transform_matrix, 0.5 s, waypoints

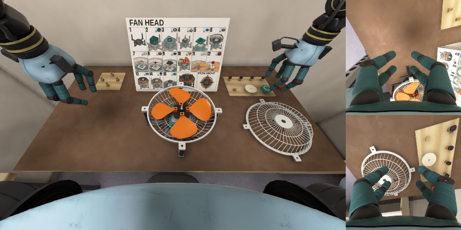R 456 -378 158, -2 1 -100, 97 -23 -2, 58, tips 18 -38 131, 19 37 131, -19 37 131, -19 -37 131. L 357 266 194, 9 -1 -100, 97 -23 8, 30, tips 18 23 131, 19 -23 131, -19 -23 131, -19 23 131. Base. Head 0 57. Camera 122 0 444, 54 0 -84, 0 -100 0
right matrix: 0.231 0.973 -0.017 0.456 0.973 -0.231 0.010 -0.378 0.005 -0.019 -1.000 0.158; gripper: 0.058; thumb: 0.018 -0.038 0.131; index: 0.019 0.037 0.131; middle: -0.019 0.037 0.131; ring: -0.019 -0.037 0.131
left matrix: 0.227 0.970 0.085 0.357 0.974 -0.227 -0.006 0.266 0.013 0.084 -0.996 0.194; gripper: 0.030; thumb: 0.018 0.023 0.131; index: 0.019 -0.023 0.131; middle: -0.019 -0.023 0.131; ring: -0.019 0.023 0.131
base: 0.000 0.000 0.000
head: 0.001 1.000

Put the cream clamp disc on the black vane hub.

right matrix: 0.482 0.876 -0.001 0.554 0.876 -0.482 0.003 -0.401 0.002 -0.002 -1.000 0.077; gripper: 0.060; thumb: 0.018 -0.039 0.131; index: 0.019 0.038 0.131; middle: -0.019 0.038 0.131; ring: -0.019 -0.038 0.131
left matrix: -0.046 0.999 -0.005 0.344 0.999 0.046 0.003 0.350 0.003 -0.005 -1.000 0.195
